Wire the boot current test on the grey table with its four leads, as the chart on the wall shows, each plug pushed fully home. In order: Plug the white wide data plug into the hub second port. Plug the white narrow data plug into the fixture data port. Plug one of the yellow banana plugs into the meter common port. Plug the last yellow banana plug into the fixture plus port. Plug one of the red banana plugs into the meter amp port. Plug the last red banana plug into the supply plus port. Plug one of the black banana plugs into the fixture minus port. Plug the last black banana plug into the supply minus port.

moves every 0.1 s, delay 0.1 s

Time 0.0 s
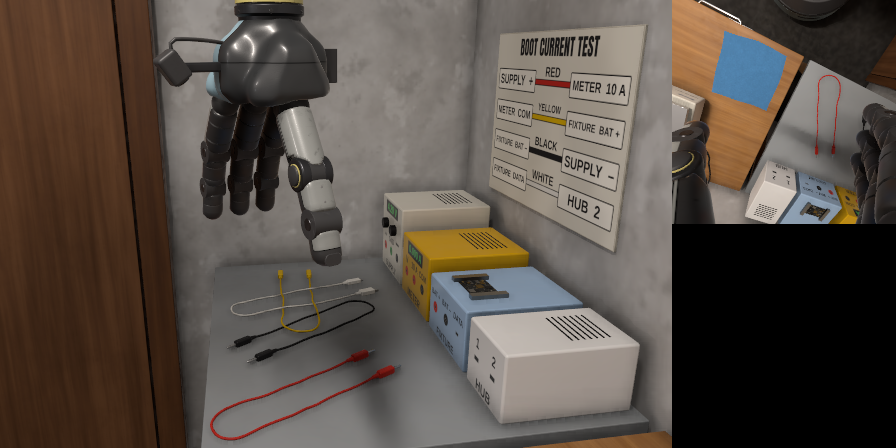C517 R485539378500600500447500585152t500408676i530590678m500590678r470590678e400405337

hold
Ri500503499r500503499
Ri500513494r500513494
Ri500520490r500520490
Ri500527483r500527483
Ri500521485r500521485
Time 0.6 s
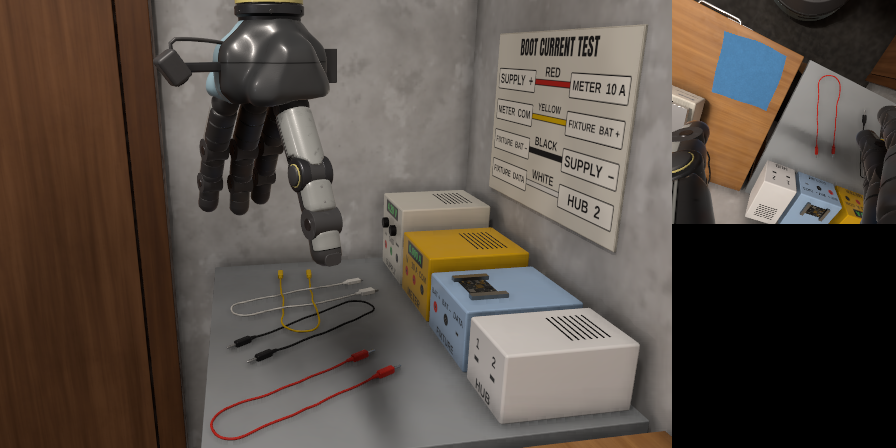C517 R485539378500600500447500585152t500407676i530611668m500590678r470611668e400405337

Ri500513490r500513490
Ri500507494r500507494
hold
hold
R500502500
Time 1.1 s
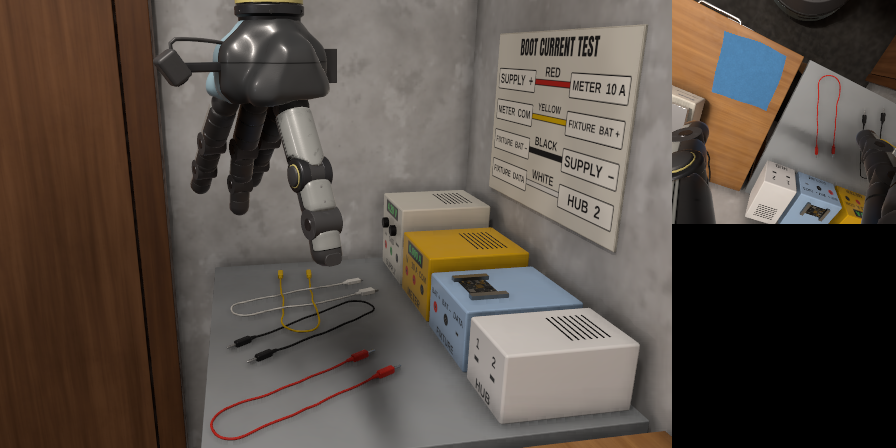C517 R485539378500600500447500585152t500407676i530624657m500590678r470624657e400405337

R500509500e500509500
R500517500e499518500
R500523500e500523500
R500526500e503523500
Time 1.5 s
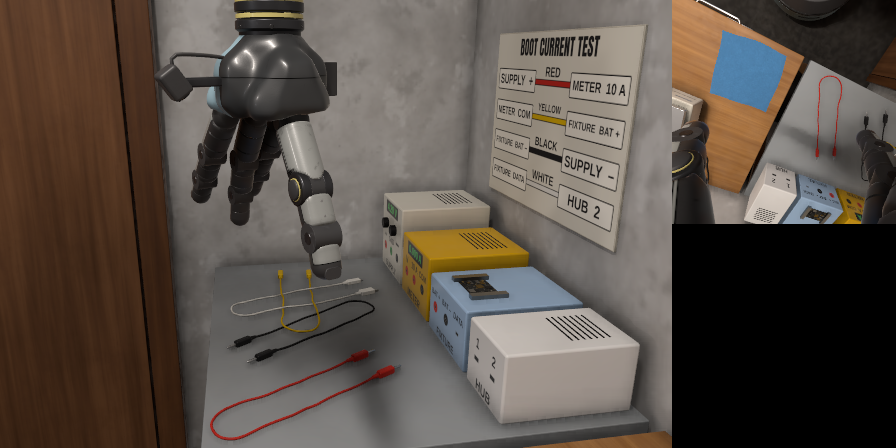C517 R485544378500600500447500585152t500407676i530625657m500590678r470625657e400411337

R500526500e503522500
R500523500e501521500
R500519500e499520500
R500519500e499520500
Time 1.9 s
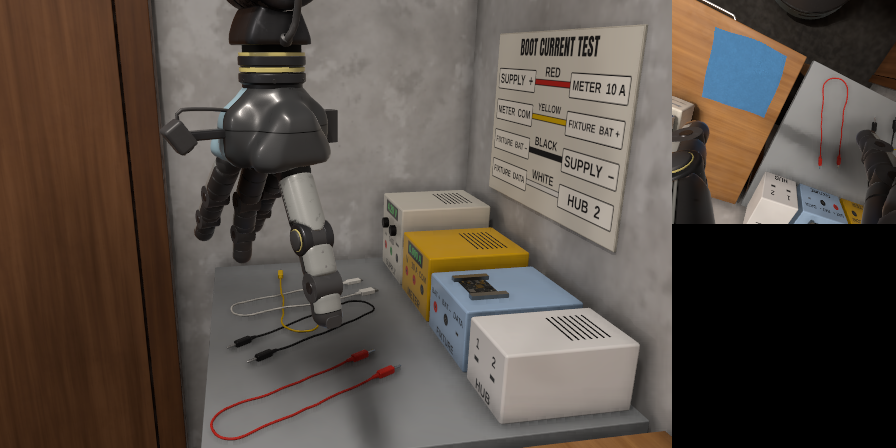C517 R485555378500600500447500585152t500407676i530625657m500590678r470625657e401420337

R500518500e498520500
R500514500e496519500
hold
hold
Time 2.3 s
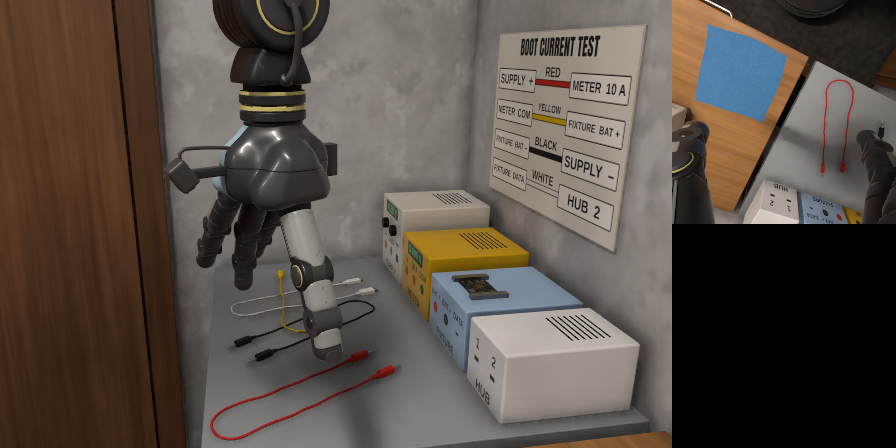C517 R485562378500600500447500585152t500407676i530625657m500590678r470625657e399428337

hold
hold
hold
R502504510501500499500t500502500m500498500
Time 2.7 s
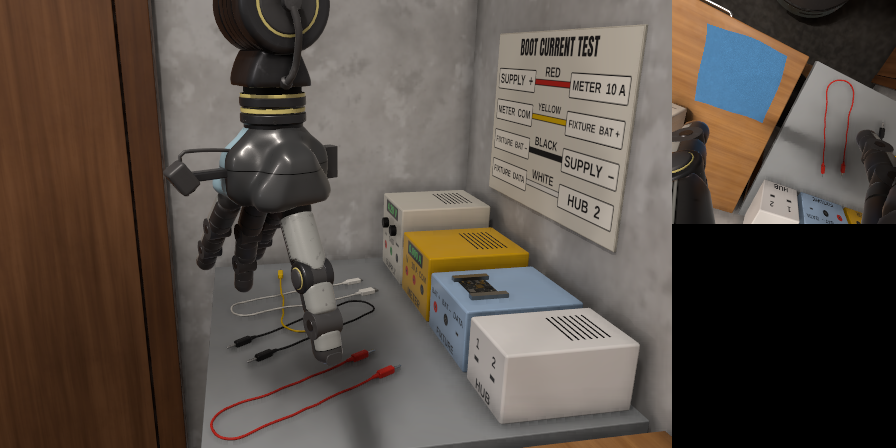C517 R485561378500600500447500585152t500407676i530625657m500590678r470625657e400427337

R505508522502501498500t500505500m500495500
R508512534502501498500t500508500m500492500
R510513542502500498500t500510500m500491500
R511515548502500498500t500510499m500490499
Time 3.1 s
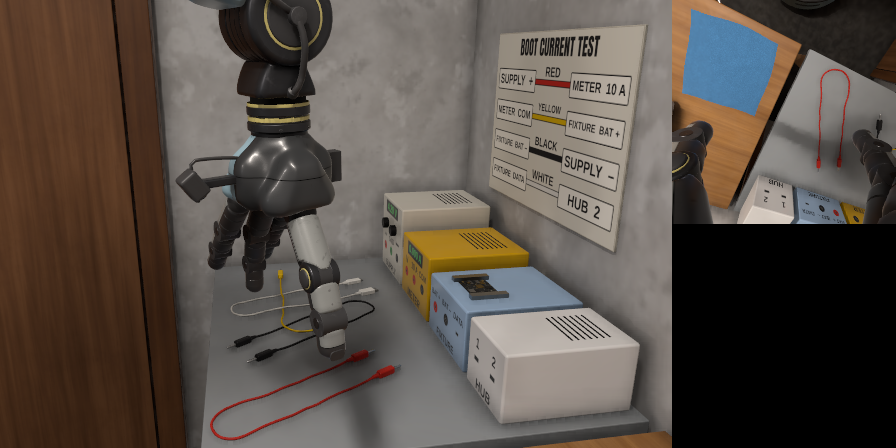C517 R488565389502600502448499585145t500414676i530625657m500583679r470625657e406431341

R511517551502501498500t500509499m500490499
R510518553502501498500t500507500m500490500
R509517553502501498500t500506500m500490500
R508516553502500497500t500507500m500489500
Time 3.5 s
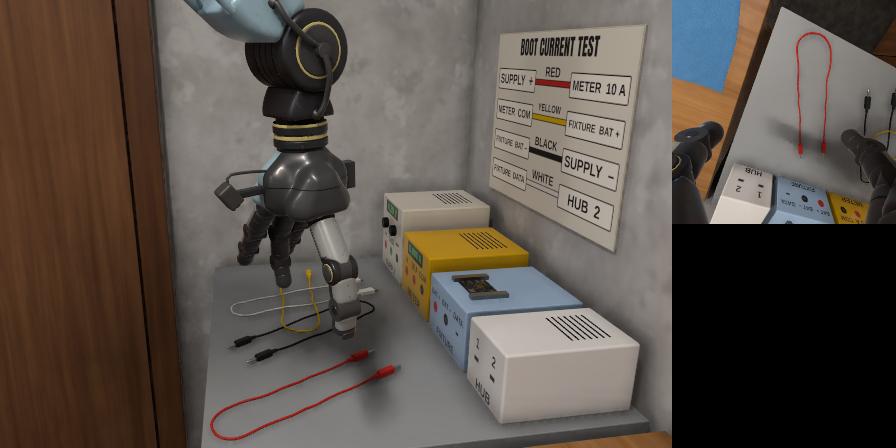C517 R493573412504600504449498586122t500425676i530625657m500570678r470625657e417438352

R508516552503500497500t500507500m500489500
R508516554t500508500m500489500
R509516556502501498500t500508500m500489500
R509516556502501497500t500509500m500489500
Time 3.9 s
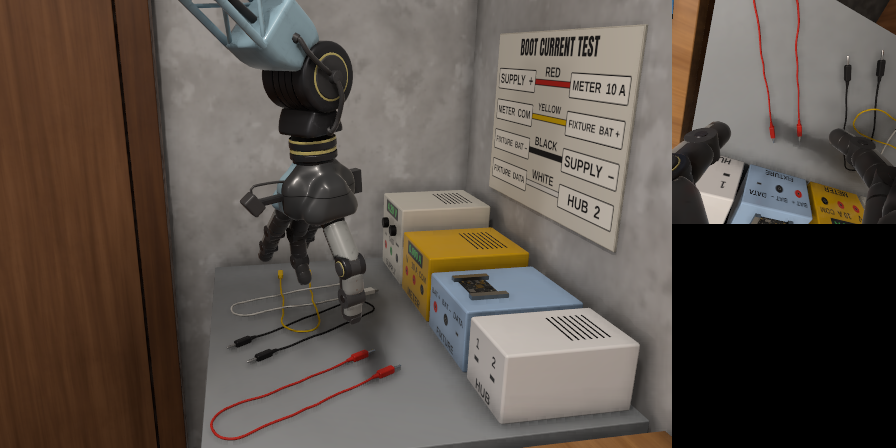C517 R496579432506600507449497586103t500432676i530625657m500558678r470625657e423445361

R508517554503500497500t500509500m500489495
R508517552503500497500t500509499m500488489
R507518553t500509499m500489485
R507517554502501498500t500509500m500490488
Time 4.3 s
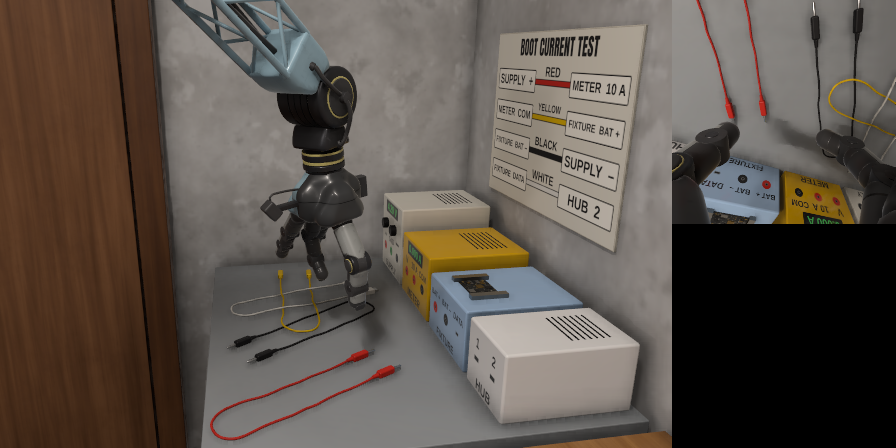C517 R500587458509599509450497587074t500443676i530625657m500540670r470625657e431459380

R508516553503501497500t500509497m500491493
R508514552503501497500t500510492m500490497
R507514553503500497500t500511487m500491499
R507516553502500497500t500511485m500490500
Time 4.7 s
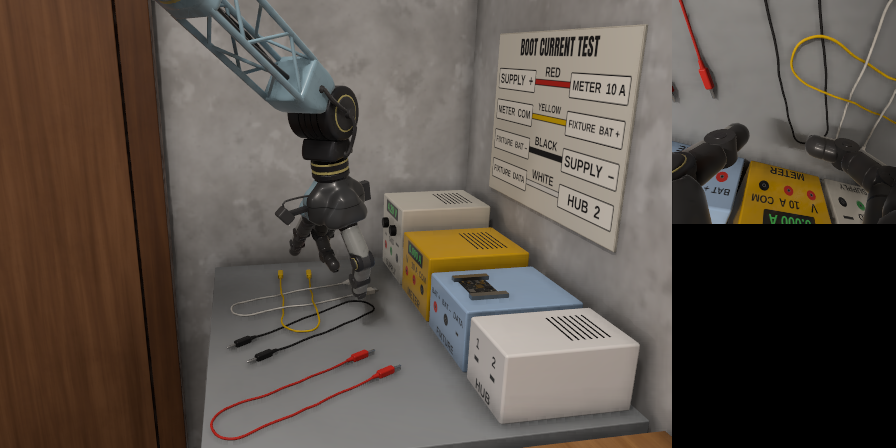C517 R503594481512599512451495587049t500455671i530625657m500528660r470625657e434472395

R508518551502501497500t500510489m500495500
R508517548503501497500t500509495m500495500
R508515543503501497500t500507499
R507512532503501497500t500506501
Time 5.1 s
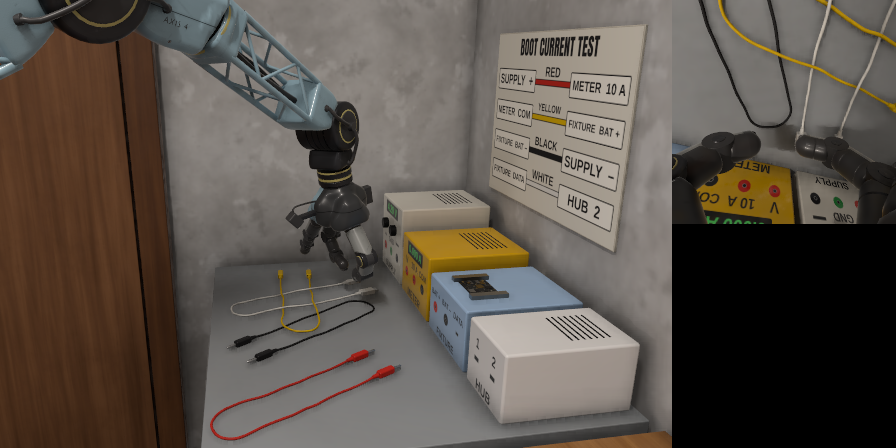C517 R506600501514598513452495588031t500467657i530625657m500521660r470625657e434485406

R505510521t500505501
R504505510502500498500t500506500
Rt500505500
Rt500505500
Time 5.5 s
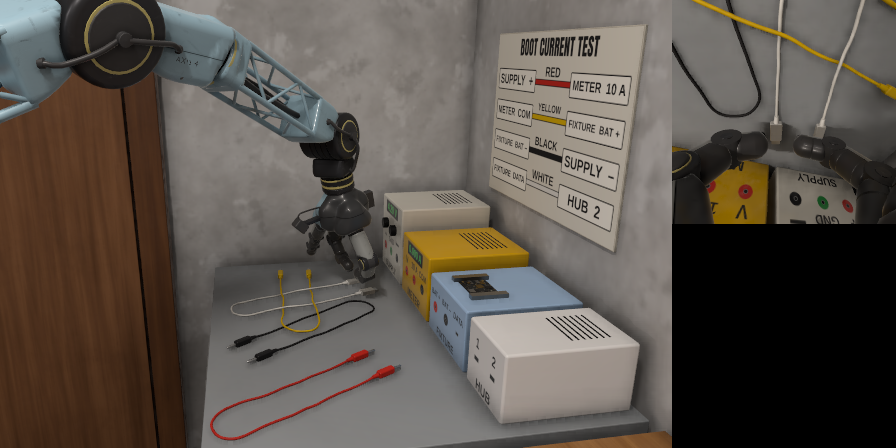C517 R508605511517597516453494588022t500473658i530625657m500519660r470625657e434495413

R500500499t500500499m500498499
Rt500502498i500497503m500495497r500497503
Rt500503500i500500501m500500499r500500501
R500501499t500502500i500499501m500498500r500499501
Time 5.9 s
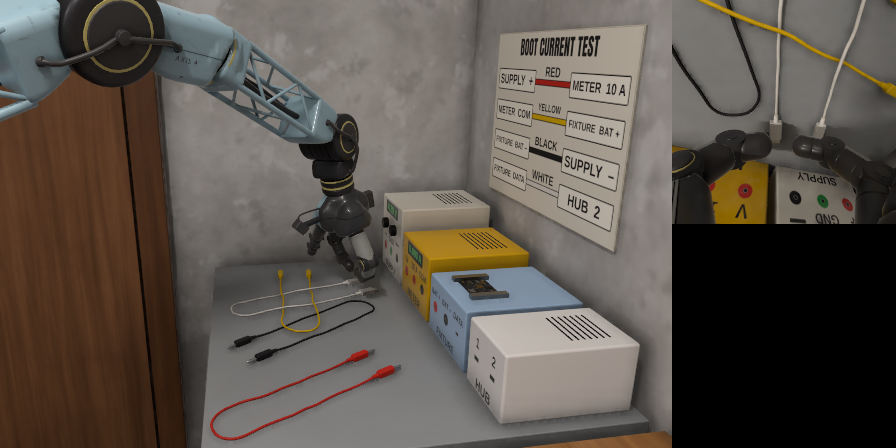C517 R508605511517597516453494588016t500477657i530624658m500516658r470624658e434494413

R502508498500499500500i500501499m500502502r500501499
R503516498t500501500m500502501
R503521498500499499500
R502520498500499499500
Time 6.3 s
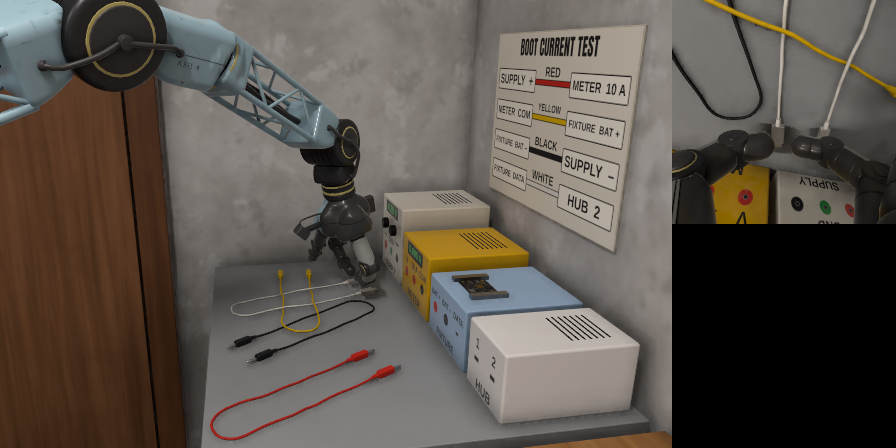C517 R509610510517597516452494587016t500479658i530623659m500518660r470623659e435497413

R501515499
R500510499
R499506500
R499503500i500502498
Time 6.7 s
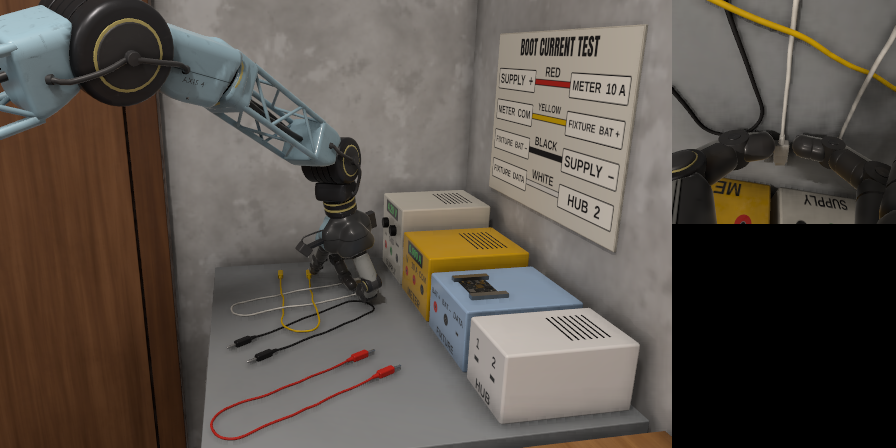C517 R510615510518597517451494587016t500479658i530624658m500519660r470623659e436500413

R500501500i500502498
Ri500502498
Rt500501501i500501499m500499500
Rt500504500m500495500
hold
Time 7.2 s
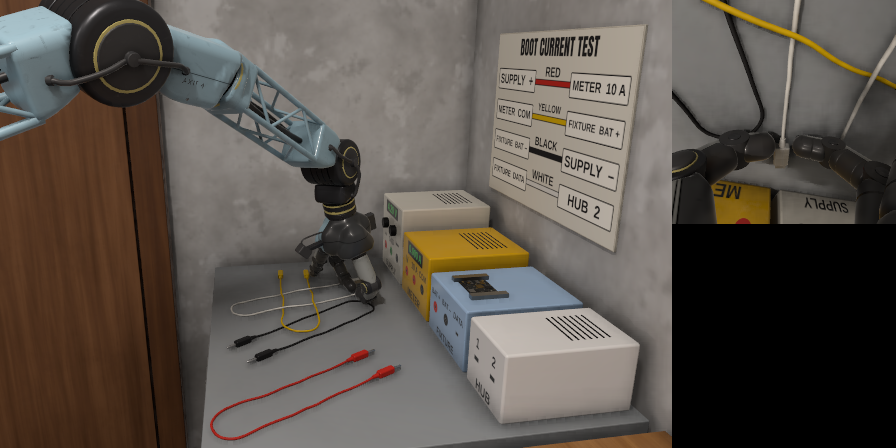C517 R510616510518597516451494587015t500480657i530623658m500518660r470623659e436500414

Rt500504500m500495500
Rt500503501m500495500
Rt500503501m500495500
Rt500503500m500495500
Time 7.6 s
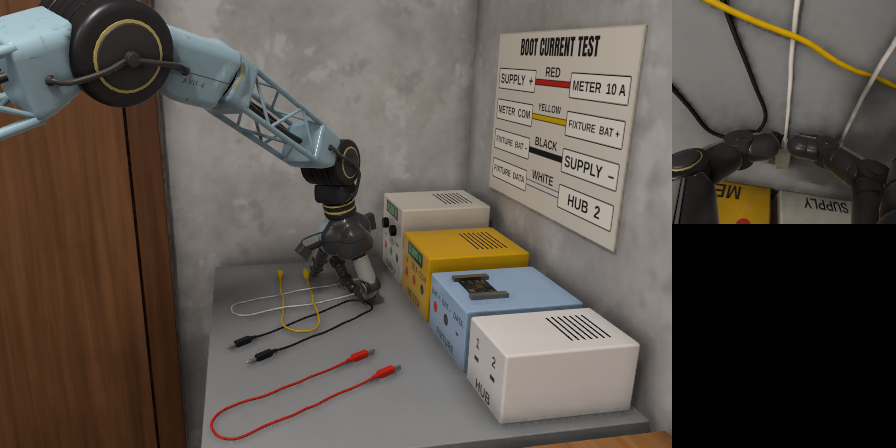C517 R509616510518597516451494587005t500484658i530623659m500512660r470623659e436500414

Rt500501499m500497498r500501499
Rt500503498i500499501m500494496r500499501
Rt500505497i500495505m500490494r500495504
Rt500506497i500491507r500491507
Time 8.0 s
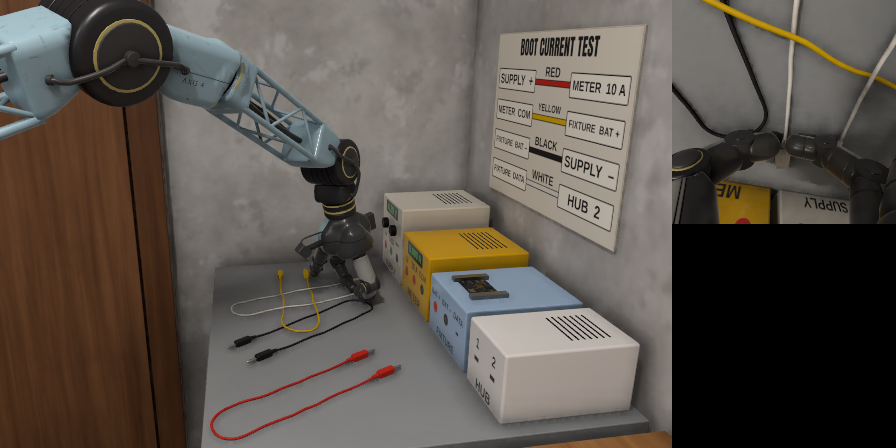C517 R509615510518597516451494587004t500484658i530621661m500511660r470621661e436500414

R500500500t500507496i500492506m500489493r500492507
R500498500i500492506m500488493r500492506
R500495499t500508496i500492506m500487493r500492505
R500491499i500492505r500495503
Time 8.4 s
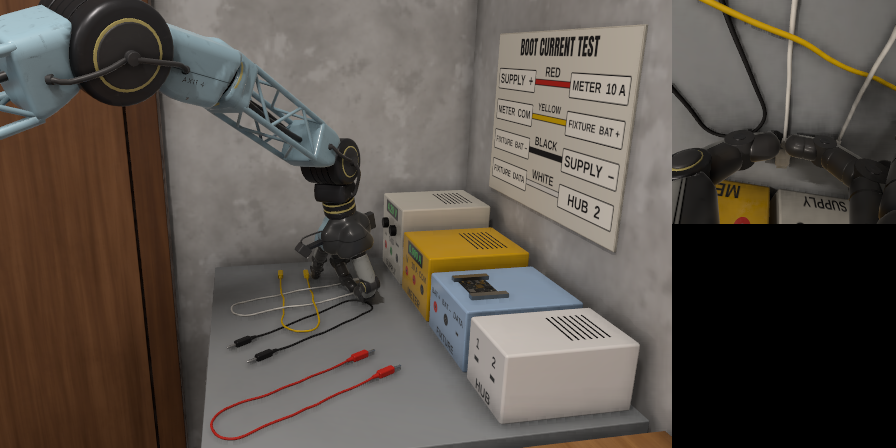C517 R509614510518597517451494587004t500484658i530613666m500511660r470608670e436499413

R500488500t500508495i500492505
R500486500t500509495i500492505
R500486500i500492505r500505497
R500490500
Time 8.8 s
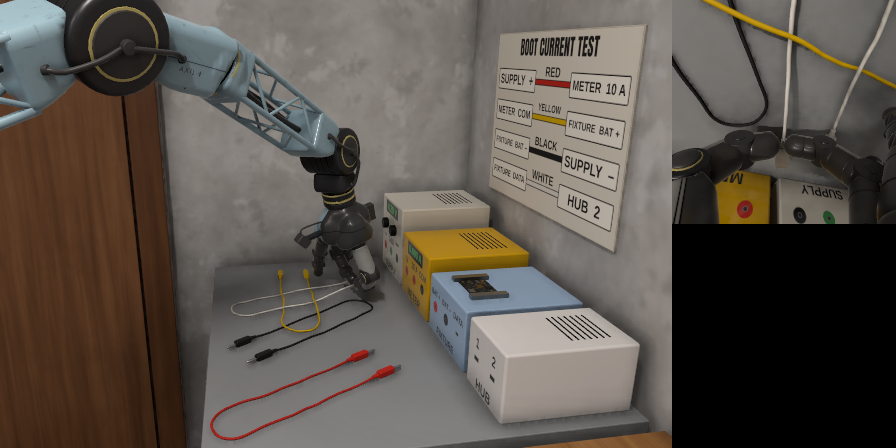C517 R509609510518597517451494587003t500484659i530603673m500511660r470603673e435496413

hold
hold
hold
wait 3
R504495490
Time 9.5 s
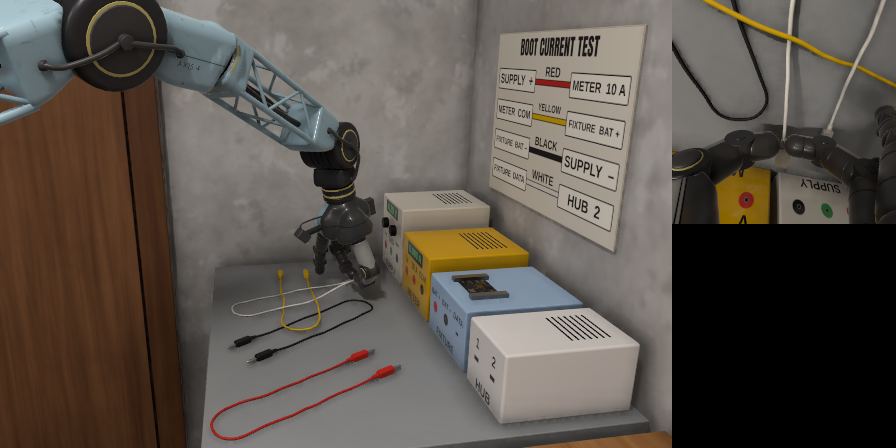C517 R509608510518597516451494587003t500484659i530600675m500511660r470608671e435496413

R508489478
R512486466
R513488459500501500500
R514491452499503499500
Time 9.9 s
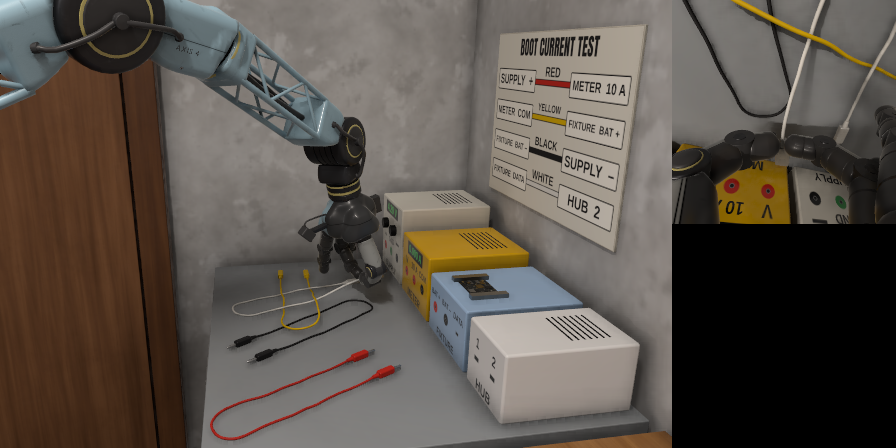C517 R513604499518597516451494587003t500484659i530600675m500511660r470608671e437486404

R514491447498504498500
R513491445498505498500
R512492443498506498500
R512494442497506498500
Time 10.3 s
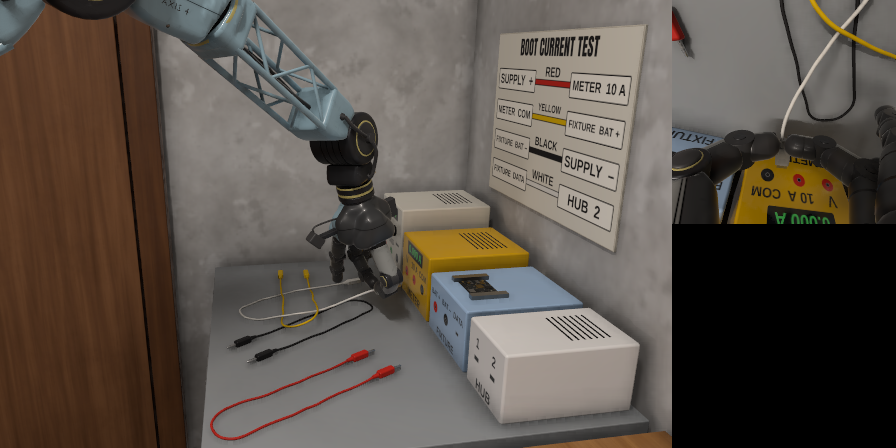C517 R519601476522597514457497590003t500484659i530600675m500511660r470608671e436474392

R511495443497506498500t500509494m500489494
R510497445497506498500
R508498446497506497500
R507499446496507497500
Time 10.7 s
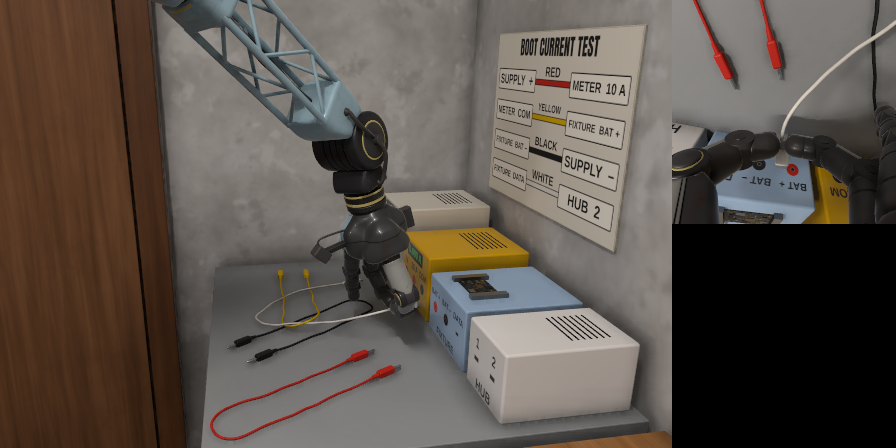C517 R523599452527596508465502594003t500484659i530600675m500511660r470608671e434464383

R506501446496507497500
R507503445497507497500
R508506445497507498500
R511508450496507498500
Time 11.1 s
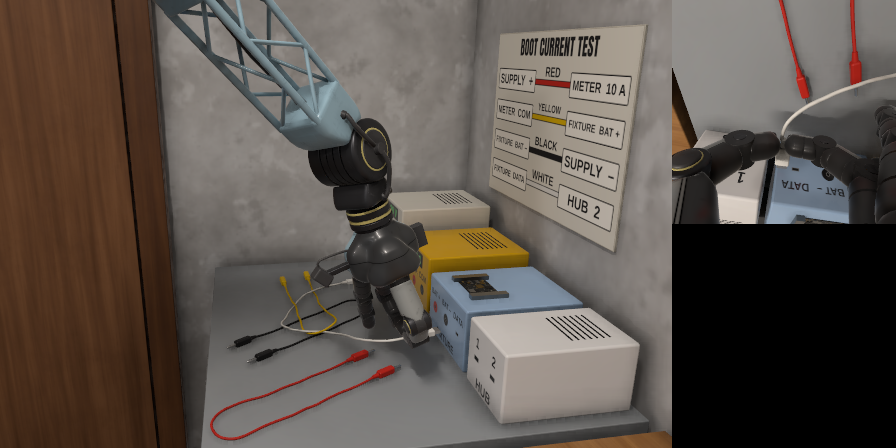C517 R526600431531595502474507596003t500484659i530600675m500511660r470608671e432460379

R512511458496505498500
R512511472498503499500
R512509482499502499500
R508505492
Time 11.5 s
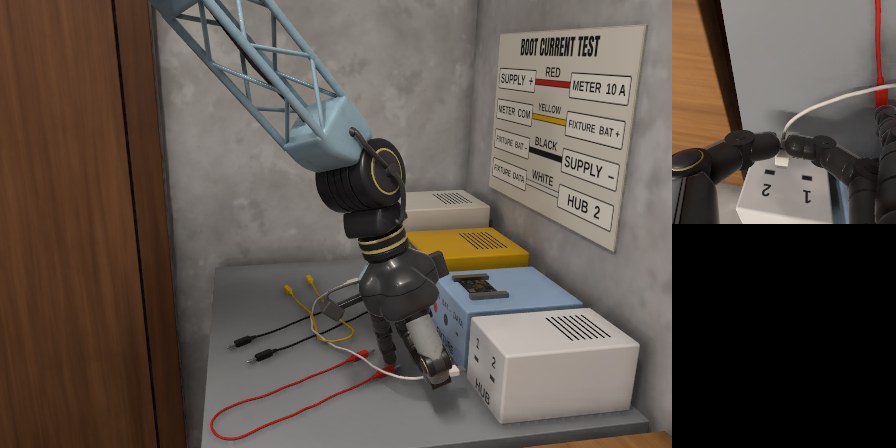C517 R531604412534594496482511598003t500484659i530600675m500511660r470608671e434460376

hold
hold
hold
hold
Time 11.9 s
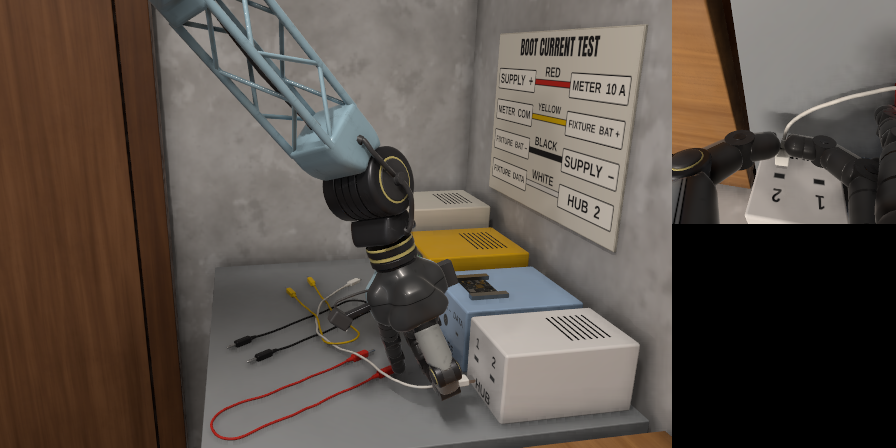C517 R533605411534594495482512598003t500484659i530600675m500511660r470608671e434461376

R503499499500499500500
R505499499
R506500499500499499500
R505500500
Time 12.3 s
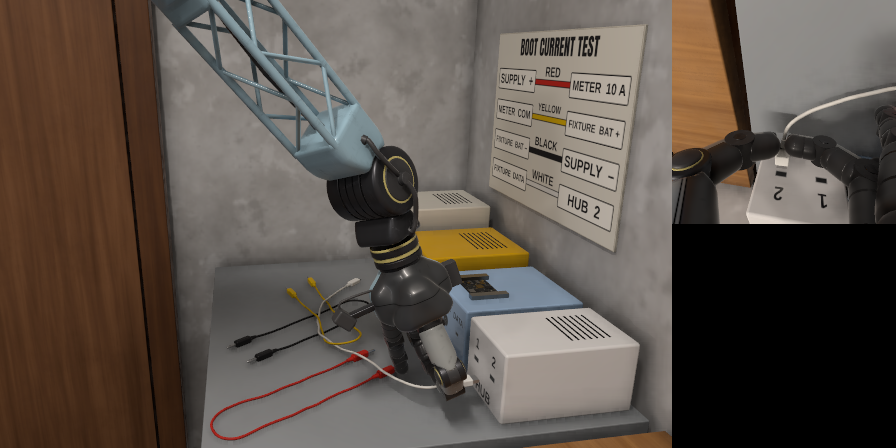C517 R535605411535594495481512598003t500484659i530600675m500511660r470608671e435461376

R505499500
R505499500501500500500
R505500500
R504500500
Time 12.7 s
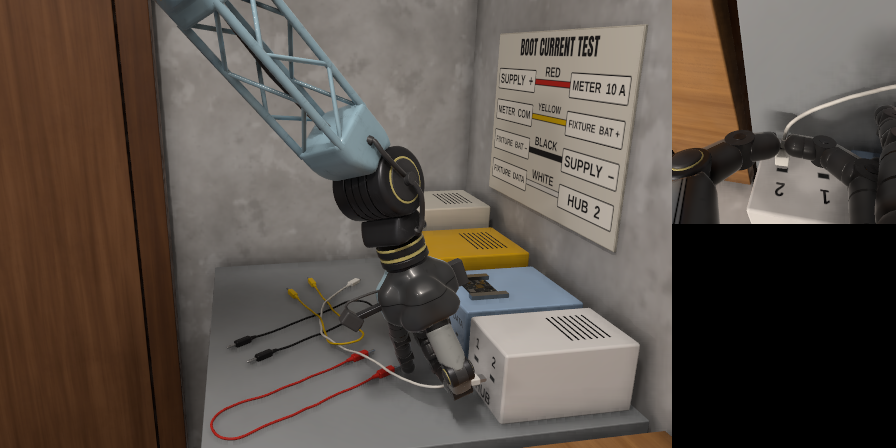C517 R537604411535594496481511598003t500484659i530600675m500511660r470608671e436462375

R503500501
R503500501
R503500501t500510493m500489495
hold
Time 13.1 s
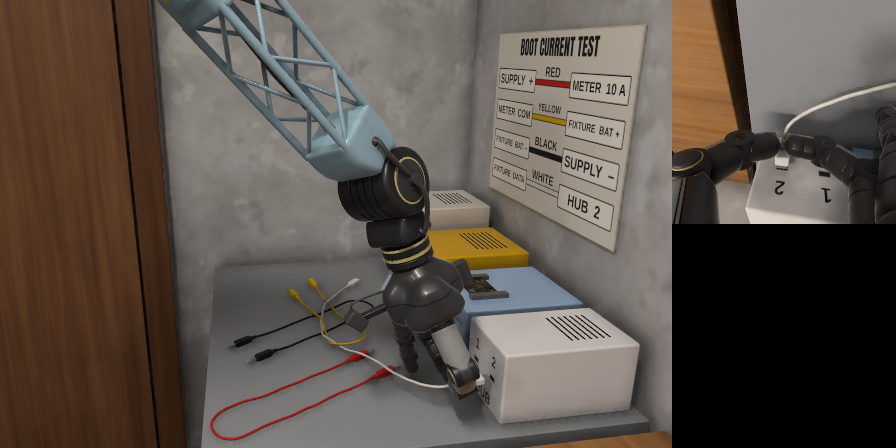C517 R538605411535594496481511598003t500484659i530600675m500511660r470608671e437463375

R501499500
hold
hold
Rt500509496m500484490
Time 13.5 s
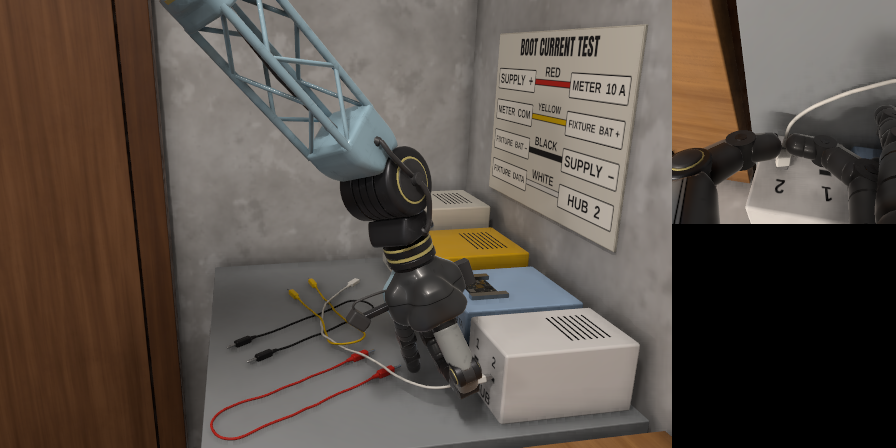C517 R538604411535594496481511598003t500485657i530600675m500512662r470608671e437463375

R501500500500499500500t500512494i500500499m500478485
R502500500500498500500m500484490
R503500500500498500500t500510495i500499500m500482488
R499500500500500500500i500495502
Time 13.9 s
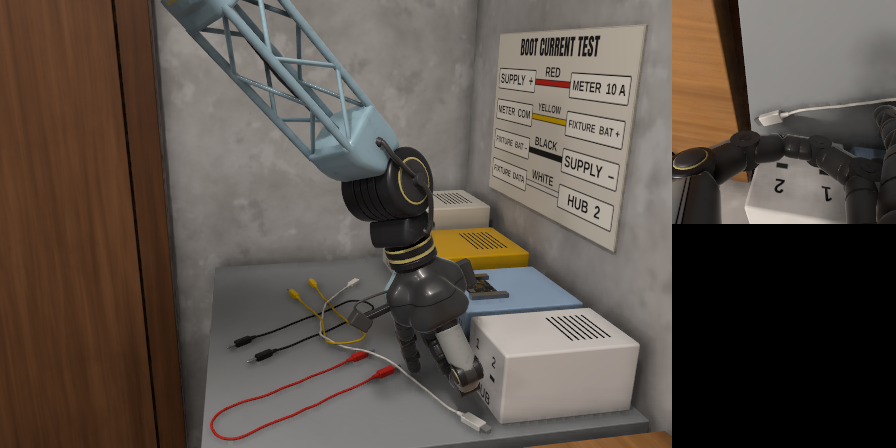C517 R539605411535594497479511597000t500489655i530599674m500506659r470608671e438463374

R498500500
hold
hold
hold
R499500500
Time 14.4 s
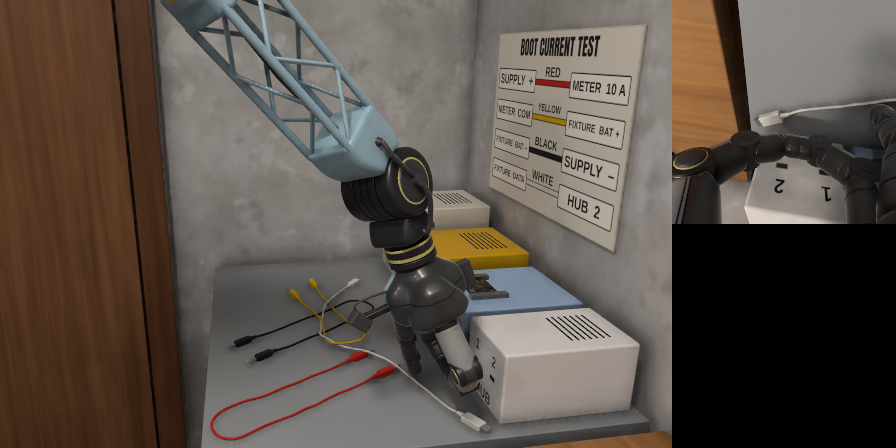C517 R539605411535594497480511597000t500490655i530595676m500506659r470608671e437463374

R498500499t500505497i500508496m500489492r500505497
R498499499t500496501i500520489m500502498r500510493
R498497500t500490503i500522487m500511501
R495490499501500500500i500519487m500511501r500514488
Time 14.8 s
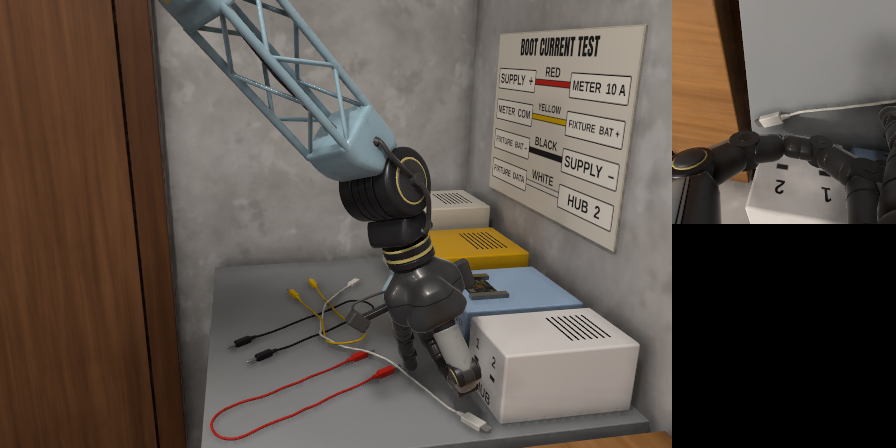C517 R538604411535594497480511597000t500486656i530612667m500510658r470614666e437463374

R490480498502500501500t500493502i500513490
R486470497506500501500r500510492
R485467497509500502500r500507494
R490470496507500502500t500499500
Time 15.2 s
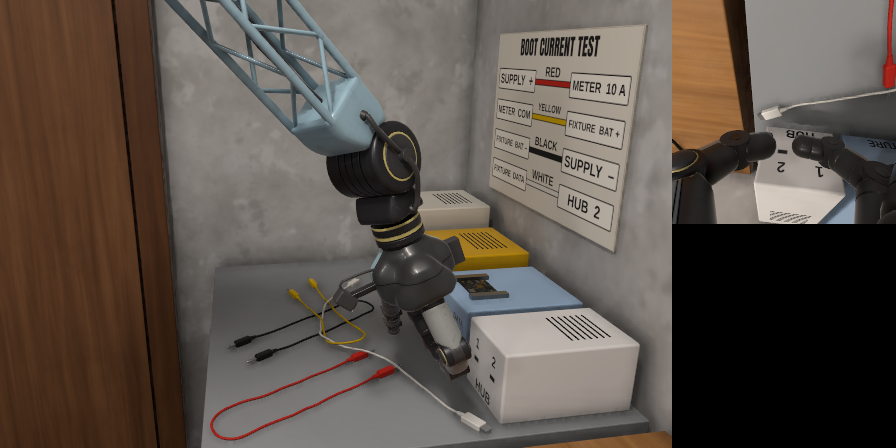C517 R533593410534594504480503598015t500480658i530625657m500518660r470623658e432453365

R495477498
R498489501
hold
hold
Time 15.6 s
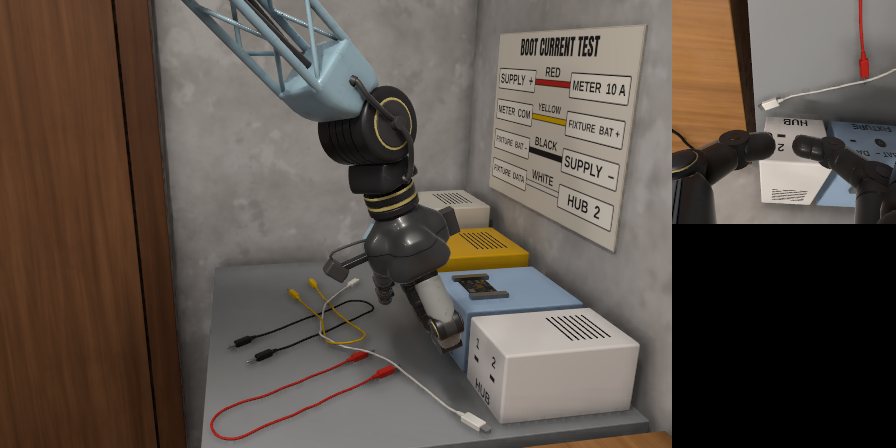C517 R531587410533594507479501598015t500480658i530625657m500518660r470625657e429450361

R500500499
hold
hold
R502508505501499502500
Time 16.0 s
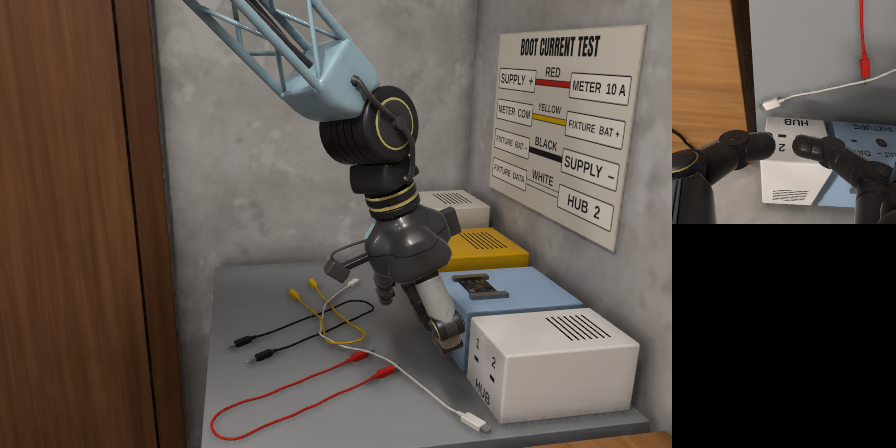C517 R531587410533594507479500598015t500480658i530625657m500518660r470625657e429450361

R505515511502497503500
R508520514503496504500
R509519516503496504500
R509519516503496504500
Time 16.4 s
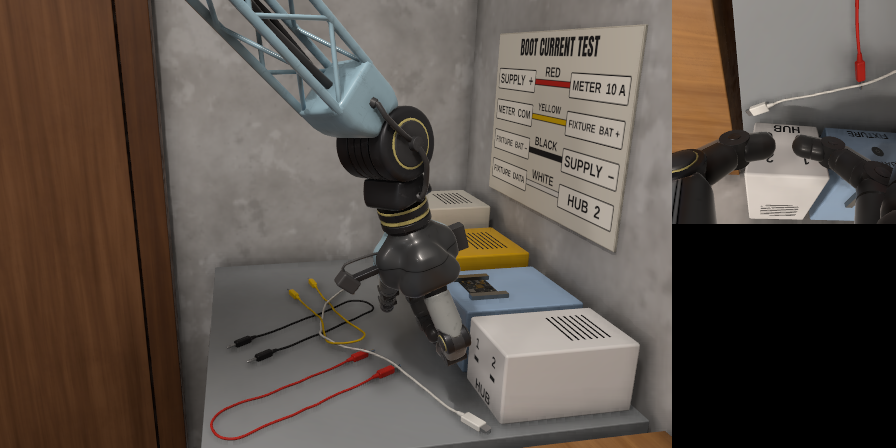C517 R534594415527596511475496597015t500480658i530625657m500518660r470625657e438458359

R508520516503496504500
R508521515503496504500
R508521515503495504500
R507521514503496503500
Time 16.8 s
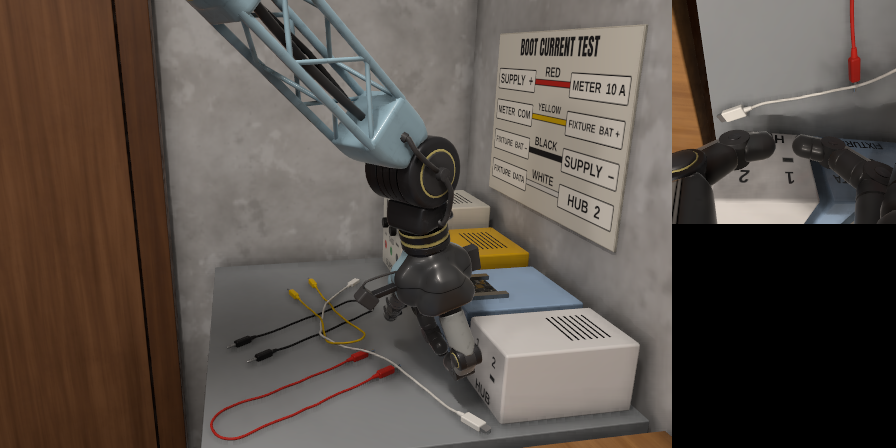C517 R538603422520597516469491595015t500480658i530625657m500518660r470625657e447469358

R506522511502497503500
R504524507
R501525504501499500500
R490517500
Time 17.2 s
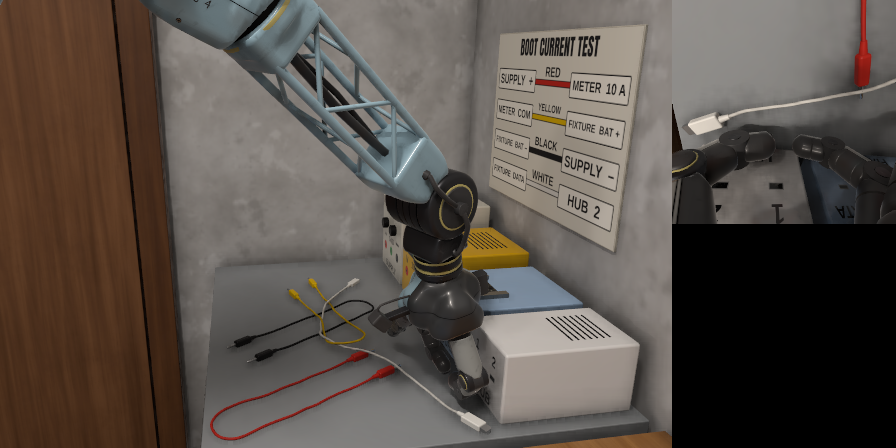C517 R539612426517597518467488594015t500480658i530625657m500518660r470625657e452476359

R480507497
R474501496
R472501495
R473500495
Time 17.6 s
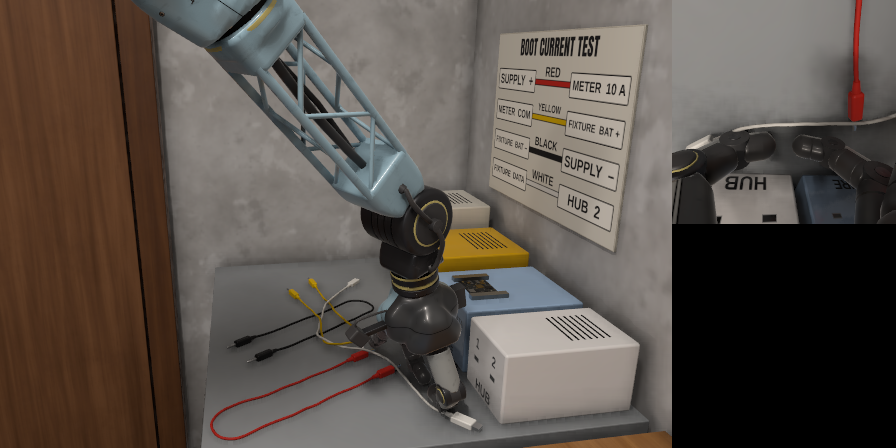C517 R529615424518597519466488593015t500480657i530625657m500518660r470625657e449472359

R473500495t500499501
R474500495
R475500495
R479496497t500499501
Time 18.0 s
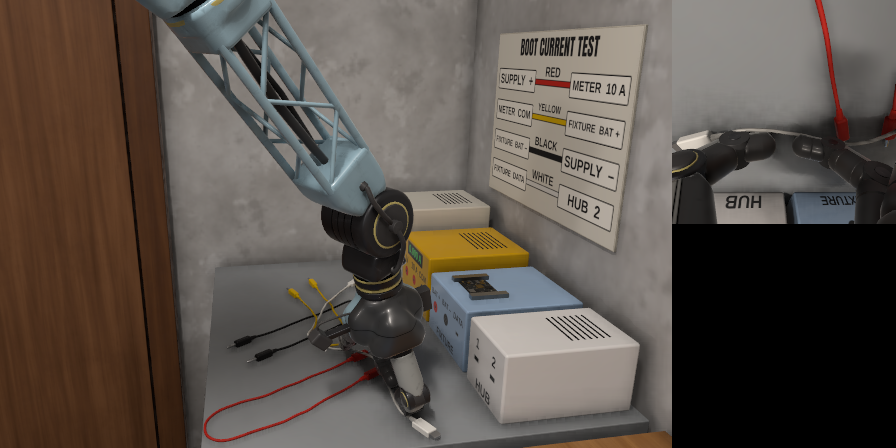C517 R518615422518597519466488593015t500480658i530625657m500518660r470625657e444465359

R484491498500501501500
R493484497499505500500
R502480494498509500500
R505483492497514500500
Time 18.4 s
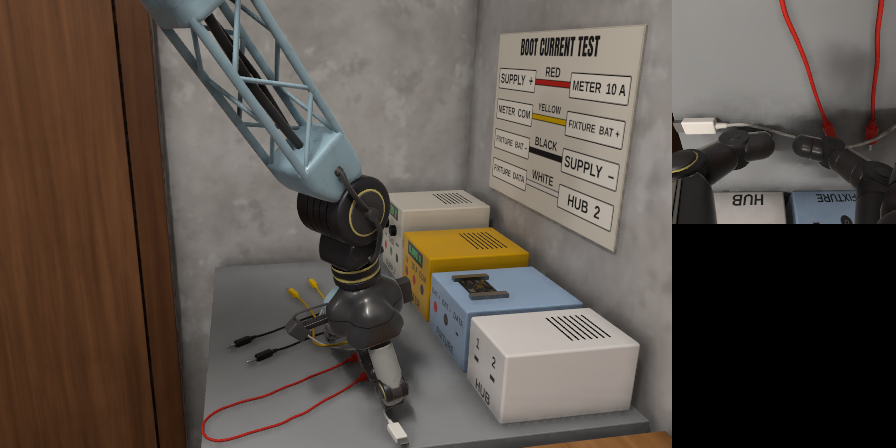C517 R514610421519597517471489595016t500479658i530625657m500518660r470625657e440460359

R507488490497517499500
R505491491497515499500
R503491493497512499500
R502495495498507500500
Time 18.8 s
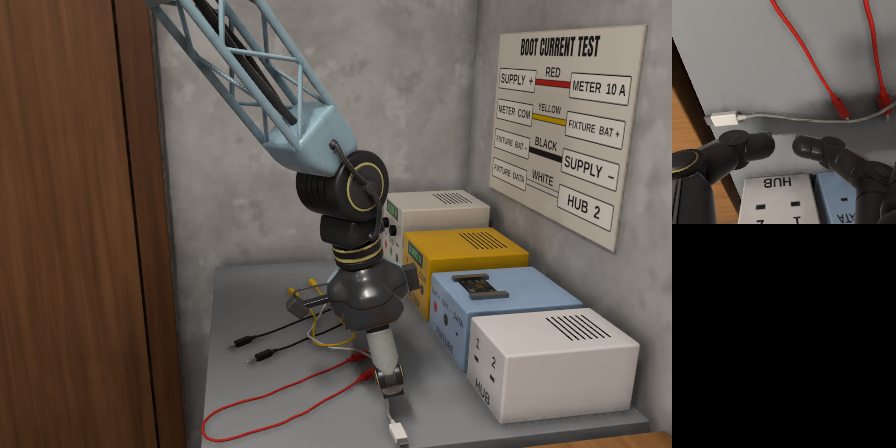C517 R517605416523597508494493600016t500479658i530625657m500518660r470625657e433455368

hold
hold
hold
R507506503501501500500
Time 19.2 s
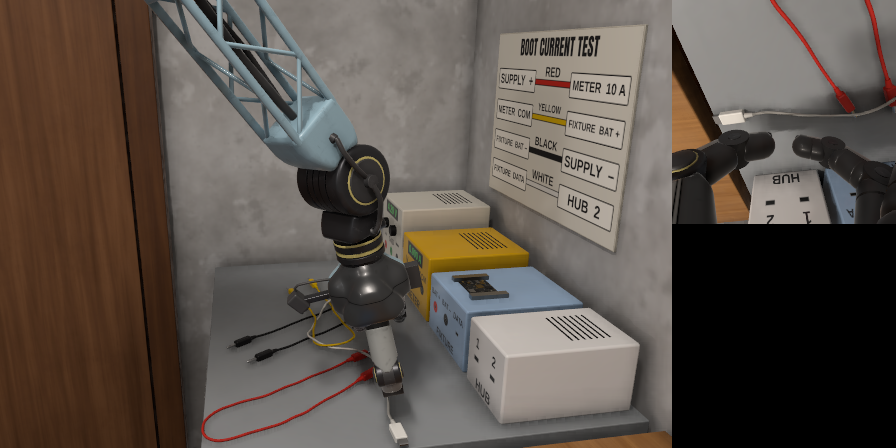C517 R517604416523597507496493600016t500479658i530625657m500518660r470625657e432455368

R514512505503502500500
R517517505504502500500
R514518503504502500500
R504518502
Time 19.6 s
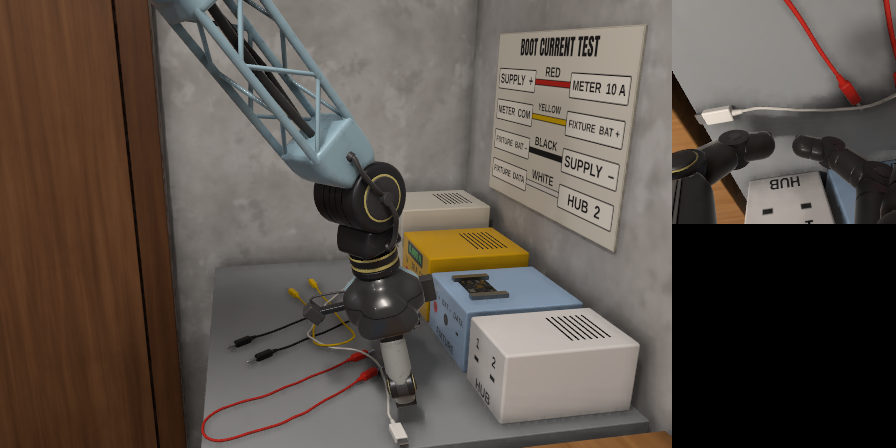C517 R523610418523597510499490599016t500479658i530625657m500518660r470625657e437460368

R493517501
R483509499
R477502498
R475497497500502500500
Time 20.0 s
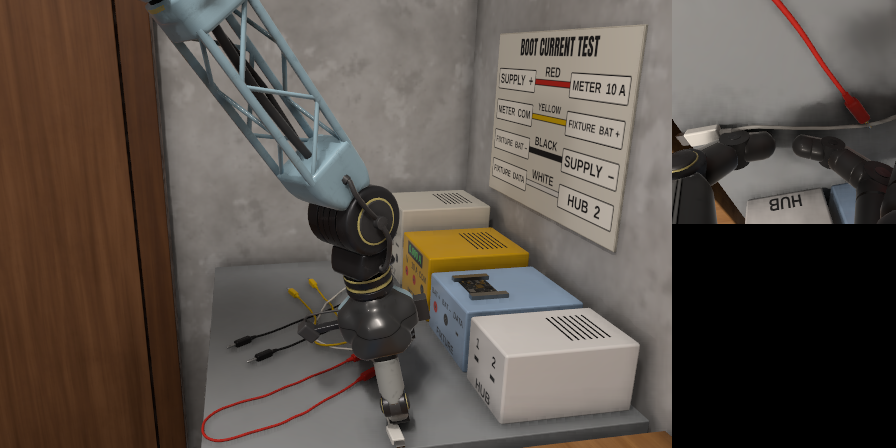C517 R517615418523597512500488599015t500479658i530625657m500518660r470625657e438461369

R478493497500505500500
R488486499500509500500
R495482500500513500500
R499486498499518500500
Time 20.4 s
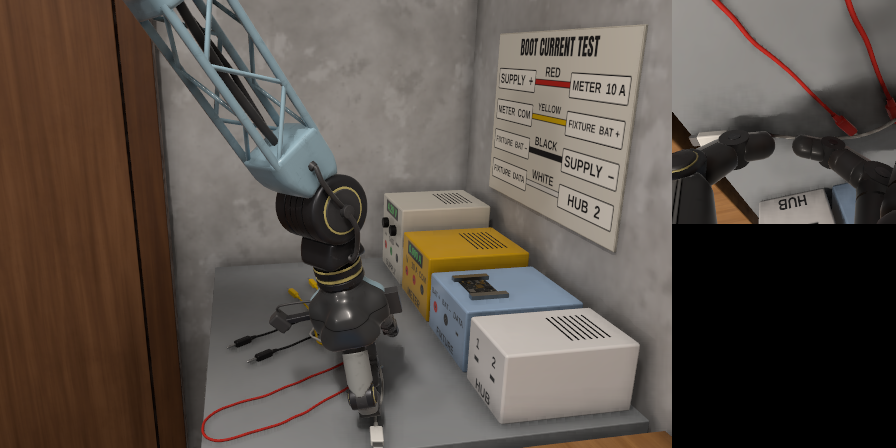C517 R511610417524597509512488598016t500479658i530625657m500518660r470625657e430455373

R500494494499522501500
R500497493498525501500
R500497491498527500500
R499496492498528500500
